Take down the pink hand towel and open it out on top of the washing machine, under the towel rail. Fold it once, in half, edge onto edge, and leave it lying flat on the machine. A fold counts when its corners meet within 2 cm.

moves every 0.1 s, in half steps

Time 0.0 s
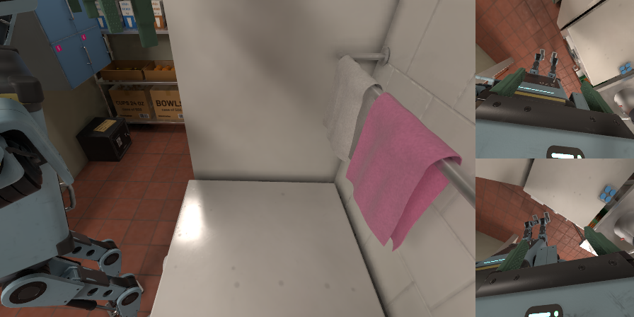C539 R460521346500600500568500427110e438499281 L416520399501600499569499427110e356497439

hold
R503502501502502499500
R506504500504506501497
R511510502510514503500
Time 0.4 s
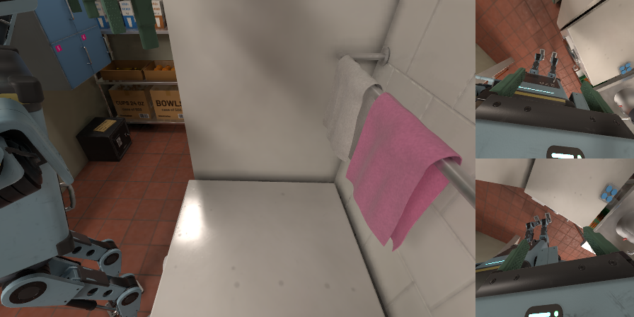C539 R461521347500600502565502424107e438499280 L415520399501600499569499427110e356497439

R516516505516520503497
R524520509520528504500
R529524511525536506497
R533526516530542509500
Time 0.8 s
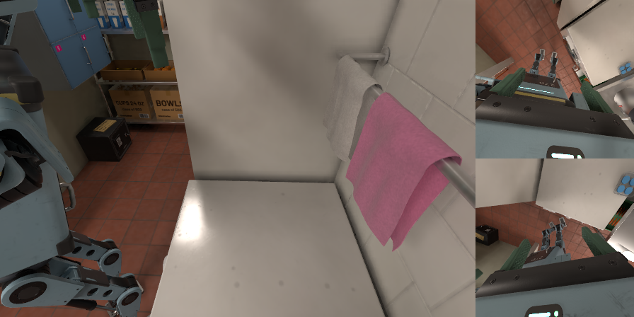C539 R466526349499598519546518413101e440504275 L415520399501600499569499427110e356497439

R535528522534546512496
R536530526535548515500
R537528527534548518497
R536524530532548521500
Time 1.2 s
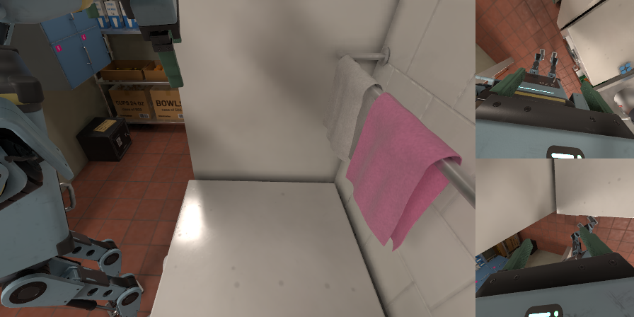C539 R474532355498590544509544411094e444513268 L416520399501600499569499427110e356497439

R535524533531548523496e507528478
R533522535530548526500
R534518537530548526496
R536518536529546528500
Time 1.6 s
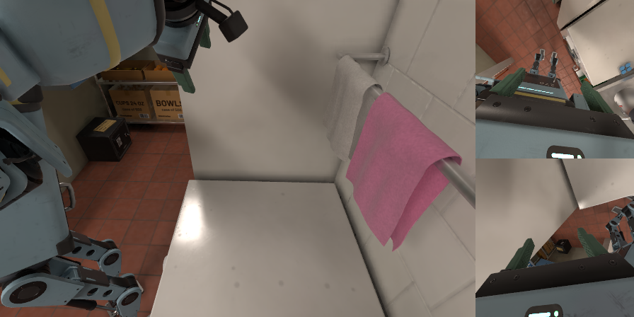C539 R481537363502577563468561427086e446518264 L415520399501600499569499427110e356496439

R537516534529544530497
R537516534532544531500
R539514533533544533496
R542514530535540533500
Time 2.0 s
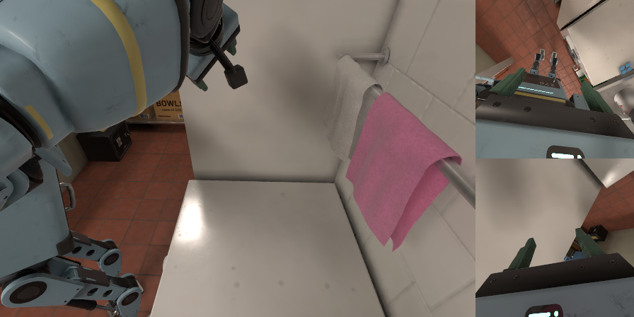C539 R490540370508561578433562459079e448523262 L415520399501600499569499427110e356496439

R545514527536540532496
R548514524538538531500e504516492
R551514520540536529496e504516494
R552516516541534526500
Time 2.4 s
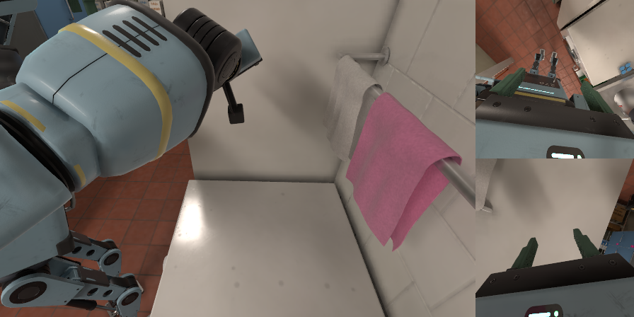C539 R500544375520540590413550497071e449527260 L415520399501600499569499427110e356497439

R556520510545534525495
R559520505548534522500
R559522501549534519495
R558528495550534517500
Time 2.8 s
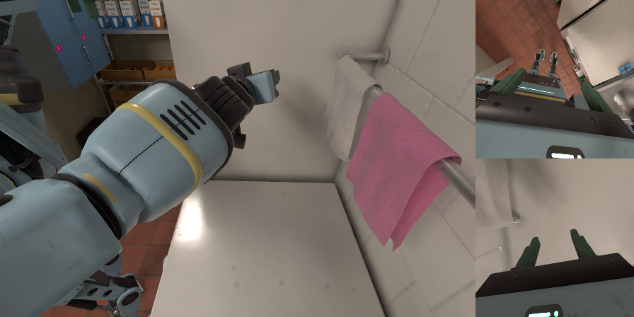C539 R511548376536515592410532530061e453536259 L416520399501600499569499427110e356497439

R558532491549534515495
R557536487551534514500
R555540481551534514496
R549542477551532514500
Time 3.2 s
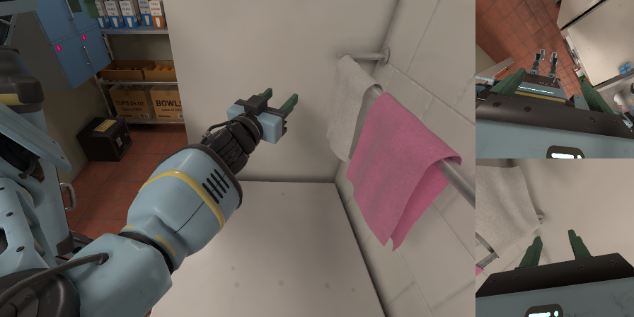C539 R523555374558487581419504558052e460554259 L416520399501600499569499427110e356497439

R547544471552532516500
R545546463554530515500
R542546456554526515500
R539546448556522516500
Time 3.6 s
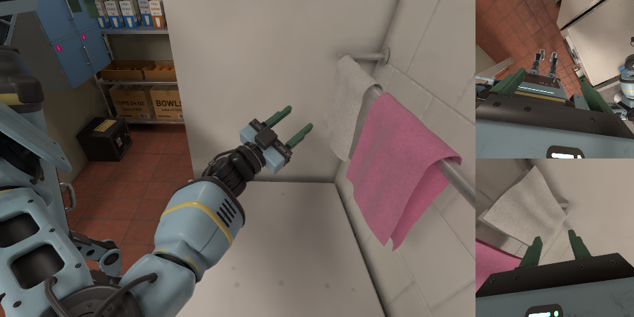C539 R534566365577466554437464568052e464571264 L416520399501600499569499427110e356497439

R537548443558518516497
R533548436557516512500
R530546426558512509500
R525546419561508504500
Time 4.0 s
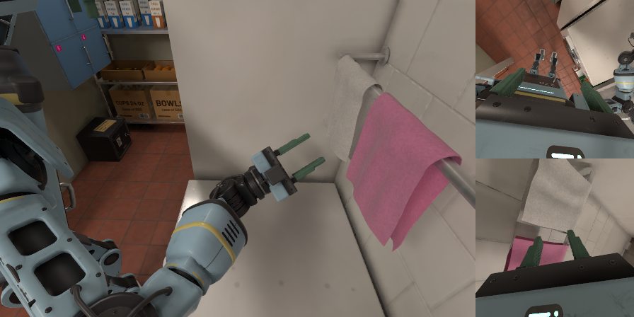C539 R541576350585455528447432550049e464583266 L415520399501600499569499427110e356497439

R521548414562506502500
R515546414559502499500
R509540416553500494500
R504534427544498493500
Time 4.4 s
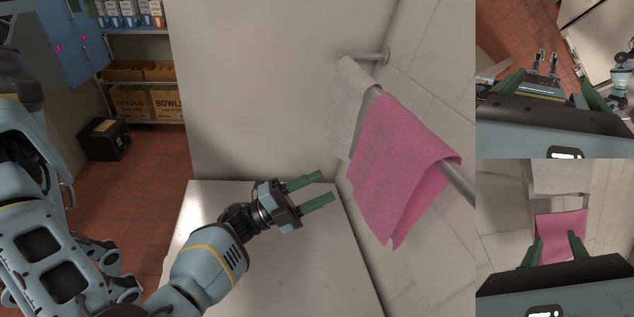C539 R544586332584446506446418519049e461590266 L415520399501600499569499427110e356497439

R503528440538498493500
R501522455528498495500
R500514470518498496500
R499508484509498497500
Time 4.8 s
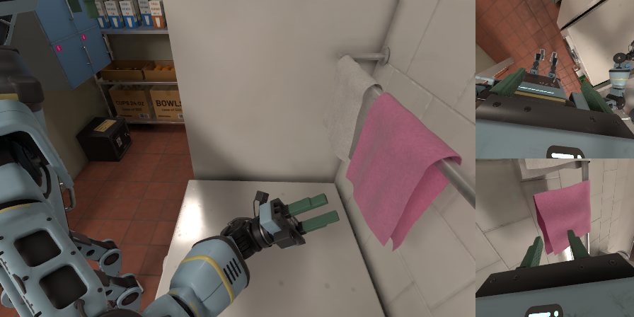C539 R544590323582443498443418502049e459593265 L416520399501600499569499427110e356497439

hold
R499502498
hold
hold
R509498501
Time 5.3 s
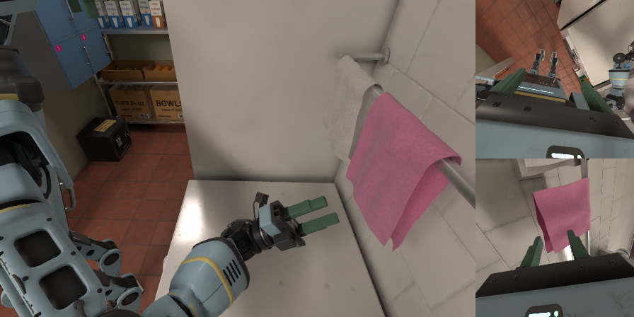C539 R544590323582443498443418502049e458593265 L415520399501600499569499427110e356497439

R523494500
R538490500
R552484499
R553480501
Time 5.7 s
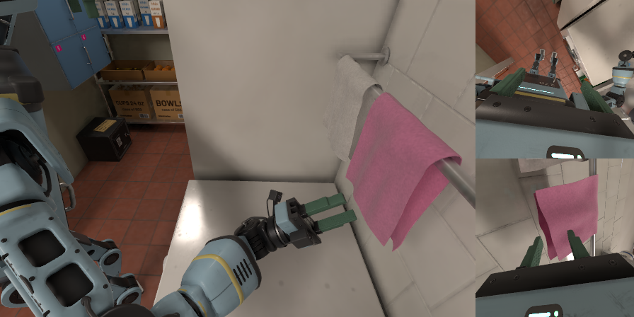C539 R553588323582442498442418502049e460595268 L416520399501600499569499427110e356497439

R540474501
R525470500
R516468499
R515466499
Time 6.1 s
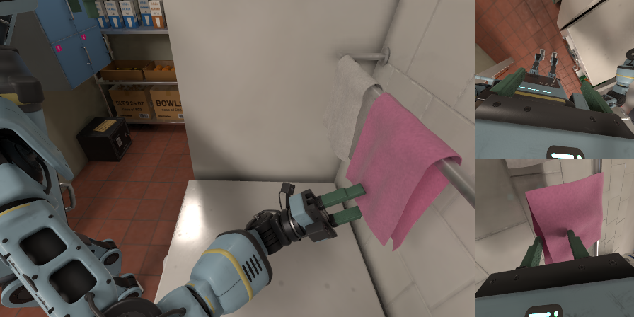C539 R559581323582442498442418502049e462595270 L415520399501600499569499427110e356497439

R516466499500500500490
R515472499
R511484501500500500490
R506494500501500502484
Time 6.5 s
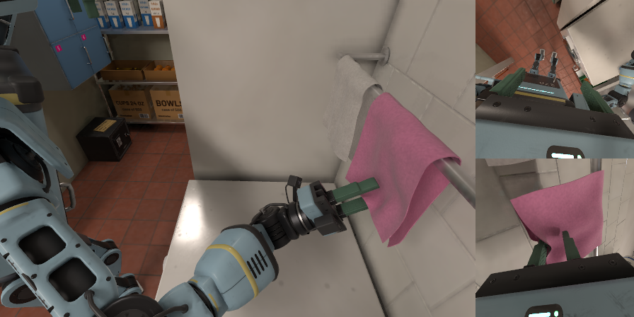C539 R562576323582443498443418502024e463593270 L415520399501600499569499427110e356497439

R504502499500500500478
R502504499
R503508501500500500491
hold
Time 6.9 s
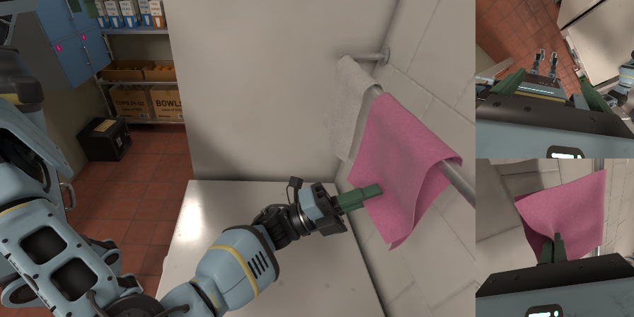C539 R562577323582443498443418502002e463594271 L416520399501600499569499427110e356497439

R500504500
R500502500
hold
hold
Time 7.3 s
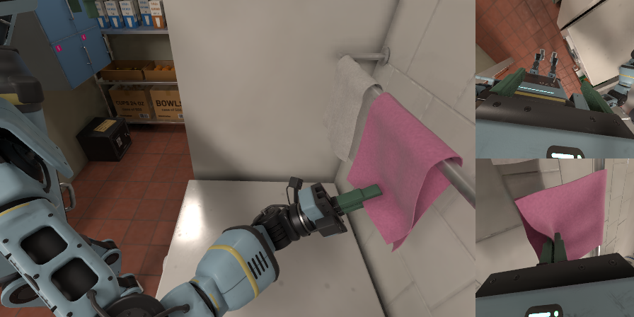C539 R562578323582442498443418502002e463594271 L415520399501600499569499427110e356497439

hold
hold
hold
hold
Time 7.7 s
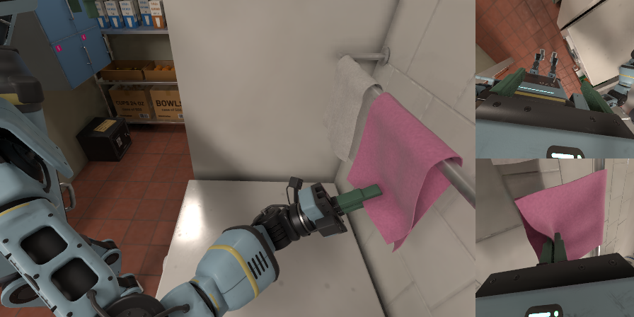C539 R562578323582443498443418502002e463594271 L415520399501600499569499427110e356497439

hold
hold
hold
hold
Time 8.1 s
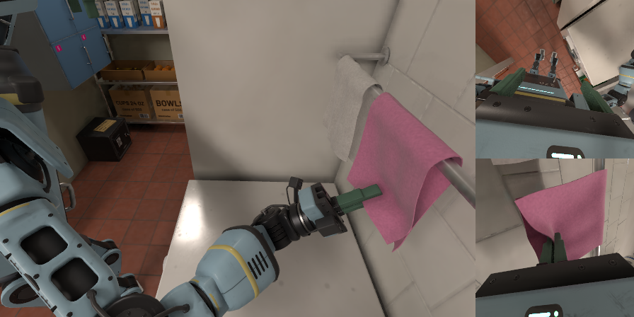C539 R562578323582443498443418502002e463594271 L415520399501600499569499427110e356497439

hold
hold
hold
hold
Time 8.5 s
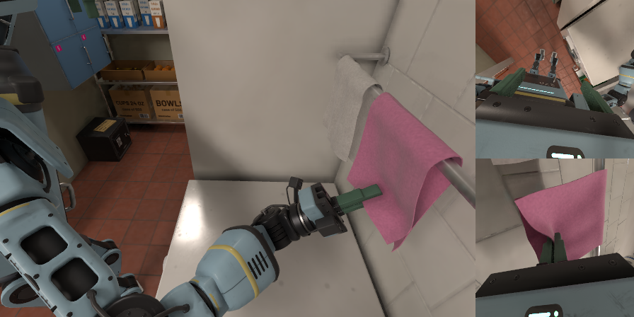C539 R562578323582443498443418502002e463594271 L415520399501600499569499427110e356497439

R496496499502500506500
R487490500502500512500
R477482500500500519500
R468476500500500525500
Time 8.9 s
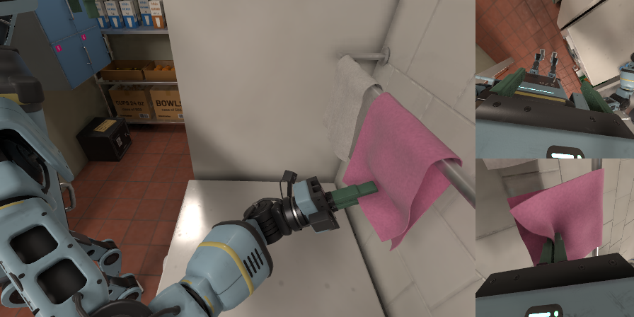C539 R559575322587452497452412501002e462588267 L416520399500600499569499427110e356497439

R463472502502500531500
R458470506502500535500
R451470511501500540500e495318493
R441466508502500548500e477328500
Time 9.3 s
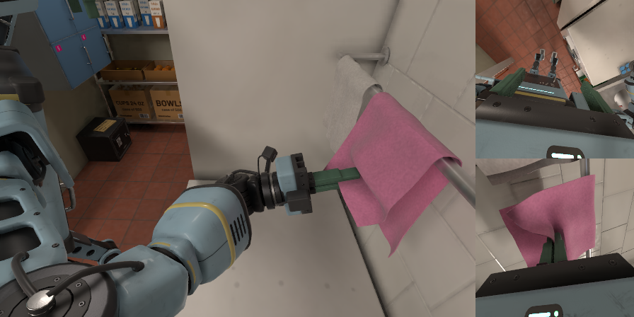C539 R549569324597478498478403501002e462557262 L416520399500600499569499427110e356497439

R434468498502502554500e450356490
R429470497502502554500
R428480500503502556500
R427480504504502554500
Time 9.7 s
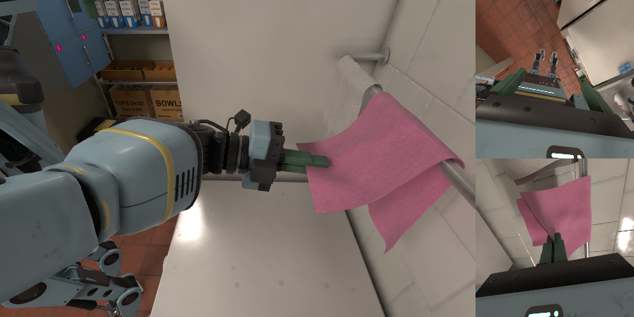C539 R533563324598518497518402500002e450529260 L416520399500600499569499427110e356497439

R426486507503500552500
R425488505503500552500
R425488505504500554500e441450501
R422490506504500556500e458476494
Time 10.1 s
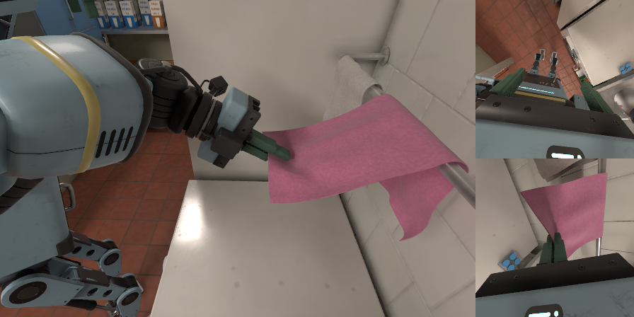C539 R516561325584554497554416498002e436515260 L415520399501600499569499427110e356497439

R414490509503500556500e466484493
R404490510503500556500
R395492513504500554500
R389492515503500552500
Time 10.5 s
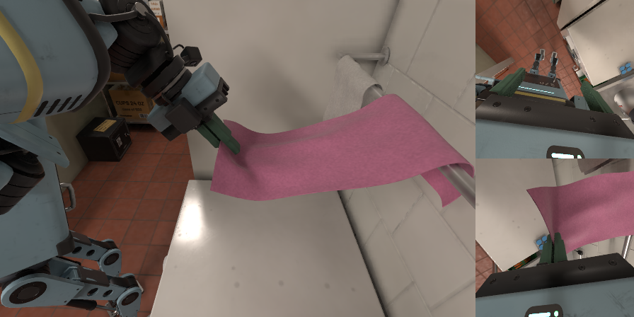C539 R495559327556583498582443497002e429511259 L415520399500600499569499427110e356497439

R384494515502500550500e504510492
R381496516504500547500e510514492
R377498517503500546500
R379502523502500544500
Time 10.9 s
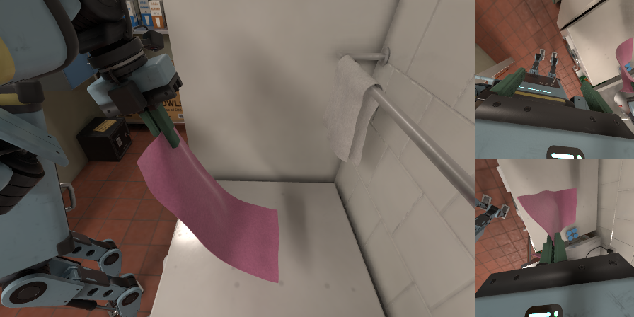C539 R468558330526597499596474497002e428512258 L416520399501600499569499427110e356497439

R383512530500500544500
R396524536502500544500e533502516
R412540539502500542500e548510517
R432558541503502539500e551506525
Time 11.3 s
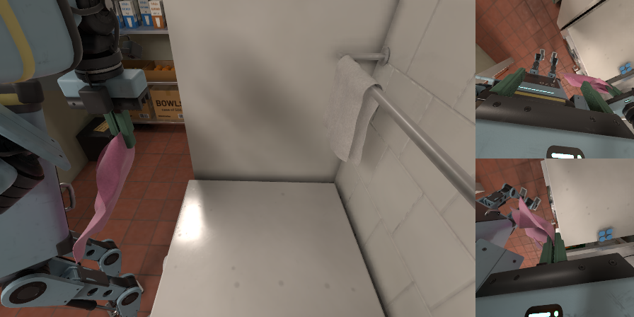C539 R447565338496600499600504498002e433511262 L416520399500600499569499427110e356497439

R451574542502502537500e553502532
R468586541504502535500e564508537
R485600537502502531500e574518542
R502604531503502527500e574526544
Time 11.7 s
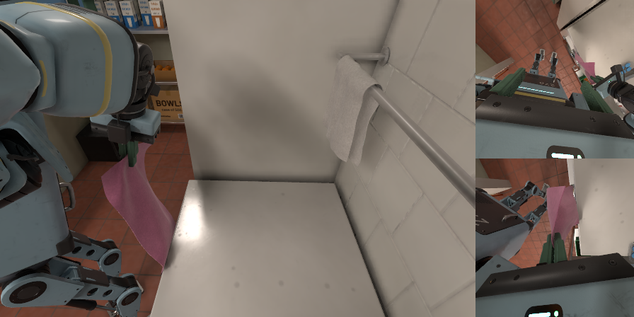C539 R440585346472596500596528497002e446511271 L415520399501600499569499427110e356496439

R513600525502500523500e571534541
R515586520502500518500e561536536
R513572514503502516500e548532528
R510552509502502512500e535524522
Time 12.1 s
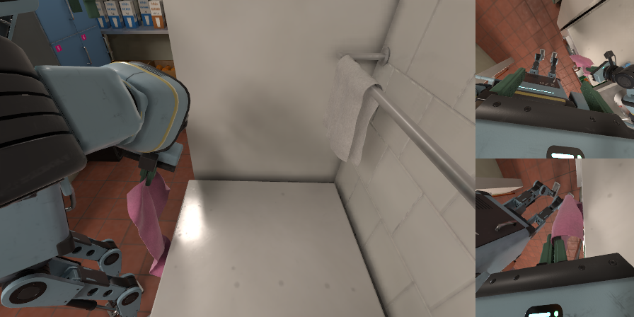C539 R442601350460592501591540497002e459518279 L416520399501600499569499427110e356497439

R506536506
R504524505501500504500
hold
hold
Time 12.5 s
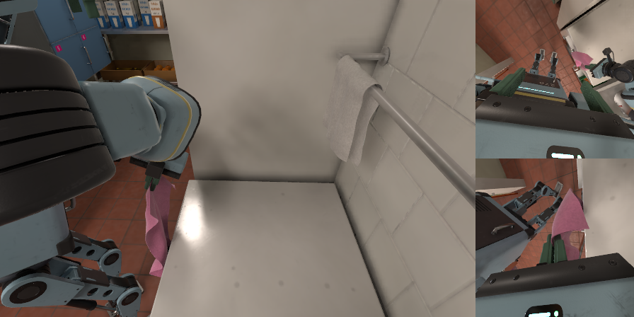C539 R443606351456590502590544498002e463521282 L416520399501600499569499427110e356497439

hold
hold
hold
hold
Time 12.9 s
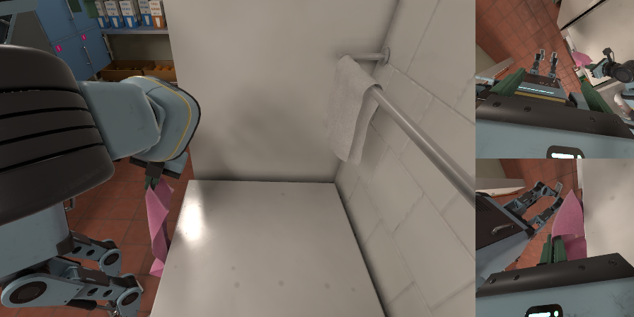C539 R443606351456590502590544498002e463521282 L415520399501600499569499427110e356497439

hold
hold
hold
hold
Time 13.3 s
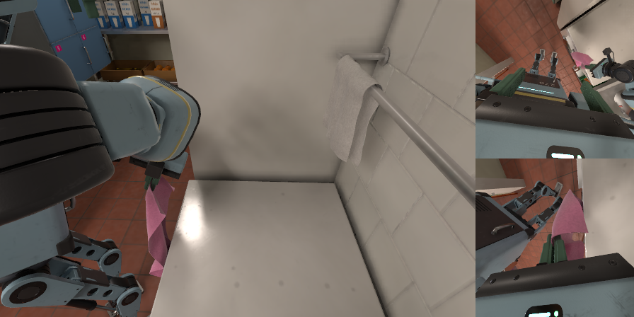C539 R443606351456590502590544498002e463521282 L415520399501600499569499427110e356497439

hold
hold
hold
hold
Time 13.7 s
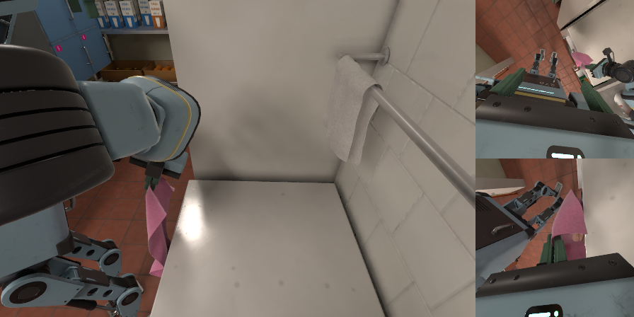C539 R443606351456590502590544498002e463521282 L415520399501600499569499427110e356497439

hold
hold
hold
hold
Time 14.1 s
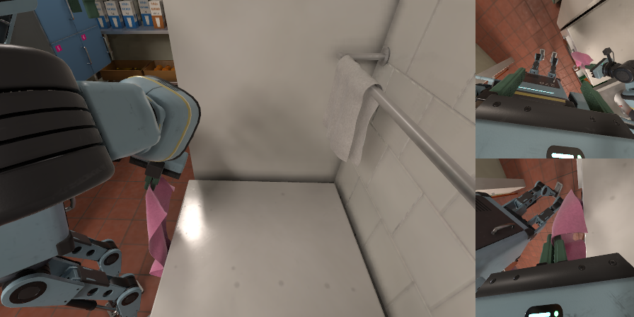C539 R443606351456590501590544498002e463521282 L415520399501600499569499427110e356497439

hold
hold
hold
hold
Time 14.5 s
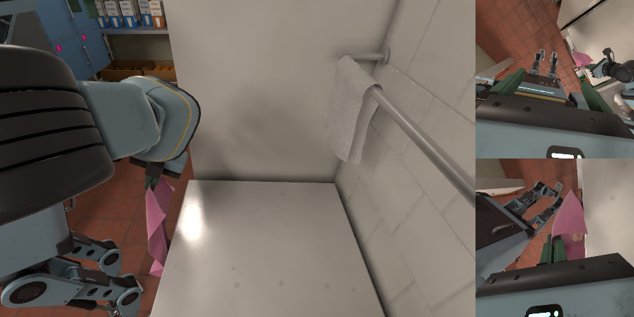C539 R443606351456590501590544498002e463521282 L415520399501600499569499427110e356497439

hold
hold
hold
hold
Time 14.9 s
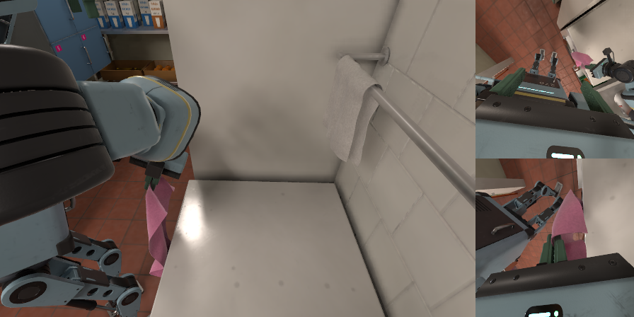C539 R443606351456590501590544498002e463521282 L415520399501600499569499427110e356497439

hold
hold
hold
hold
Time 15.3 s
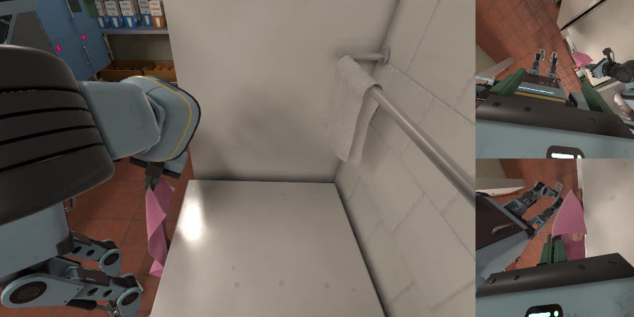C539 R443606351456590502590544498002e463521282 L415520399501600499569499427110e356497439

hold
hold
hold
hold
hold
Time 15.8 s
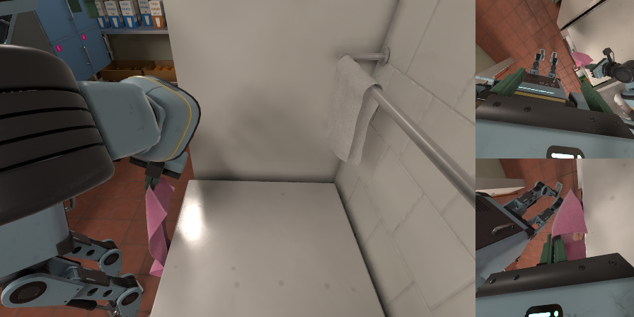C539 R443606351456590502590544498002e463521282 L415520399501600499569499427110e356497439

hold
hold
hold
hold
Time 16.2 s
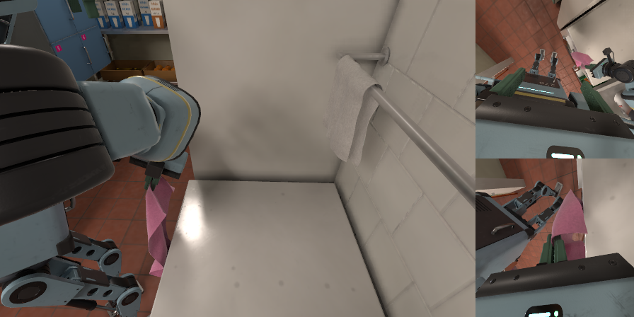C539 R443606351456590502590544498002e463521282 L415520399501600499569499427110e356497439

hold
hold
hold
hold
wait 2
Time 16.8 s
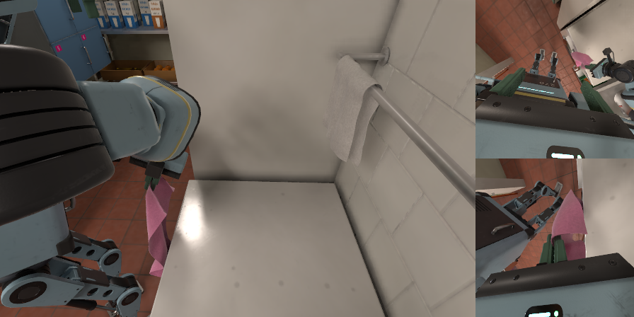C539 R443606351456590502590544498002e463521282 L415520399501600499569499427110e356497439

R498488501499500498500
R496474499499500496500
R492454501499500492500
R489436499501500489500
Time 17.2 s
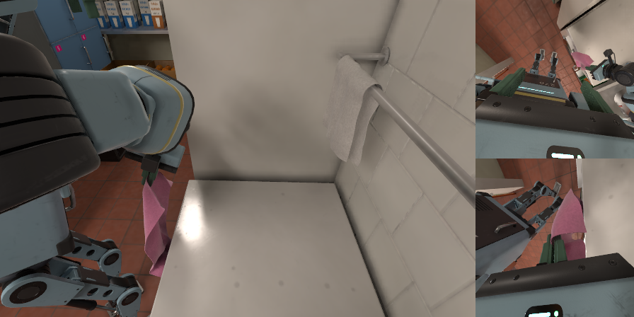C539 R442601351460591501591540497002e460518280 L416520399500600499569499427110e356497439

R489422499499500484500
R491414499499500479500e444454484
R495414498500500475500
R501418496498500471500e451472481
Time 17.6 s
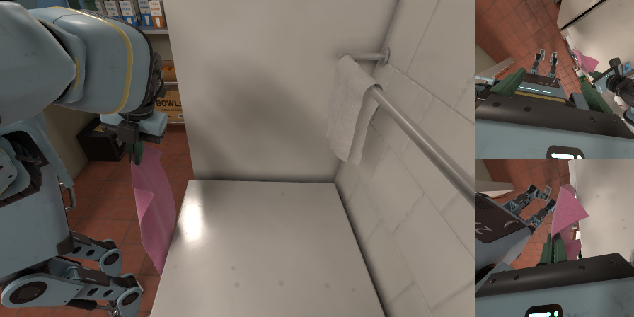C539 R441582350475597501597525497002e448509275 L415520399500600499569499427110e356497439

R509422495498500469500e462482483
R514426493499500466500e470488487
R517434494498500463500e475490490
R517444494498500463500
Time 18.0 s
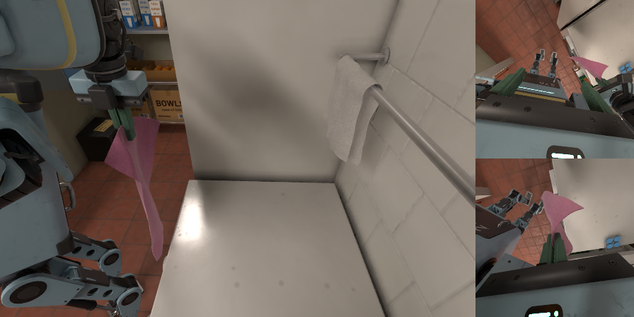C539 R443566349501600500600499497002e441506272 L416520399501600499569499427110e356497439

R520460495498500463500e470482498
R521472495498500463500e484490497
R521482495498500463500e485492499
R522488497498500465500e479488501
